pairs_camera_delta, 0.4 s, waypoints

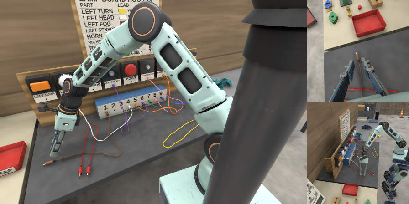R -403 191 633, -43 87 25, -46 -45 77, 28. Base. Camera 558, -1 -86 -52

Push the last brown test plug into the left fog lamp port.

position x=-23 y=+44 z=+13 rotation rx=+0.1 ry=-1.0 rz=-0.3 | base forward=+0 left=+0 turn_left=+0.0
